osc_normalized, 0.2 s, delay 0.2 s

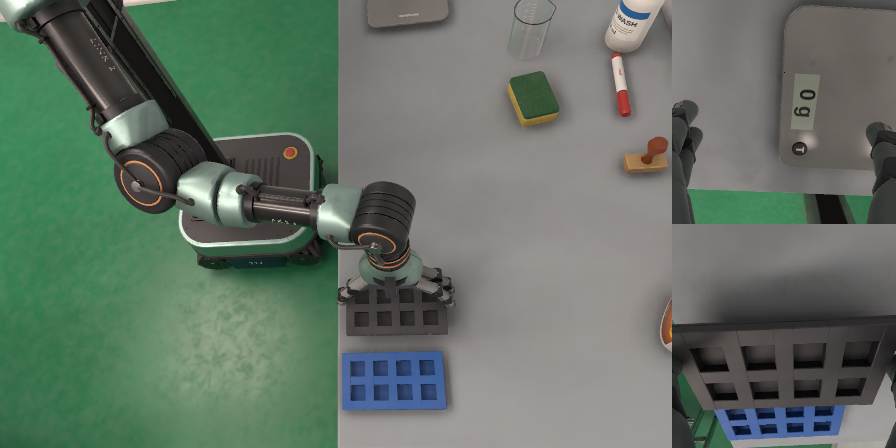R 496 -577 885, 1 -15 -99, 100 -1 1, 126, tips 0 -85 139, 12 86 139, -12 85 140. L 544 236 917, 0 0 -100, 0 -100 0, 126, tips 0 75 145, 12 -74 147, -12 -74 147. Camera 522 -800 1682, -14 41 -90, 99 0 -15

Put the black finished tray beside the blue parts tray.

[-0.002, -0.003, -0.055, 0.000, 0.000, 0.000, -1.00, 0.000, 0.000, 0.000, 0.000, 0.000, 0.000, 0.000, 0.000, 0.000, 0.003, 0.001, -0.002, 0.000, 0.000, 0.000, -1.00, 0.000, 0.000, 0.000, 0.000, 0.000, 0.000, 0.000, 0.000, 0.000]
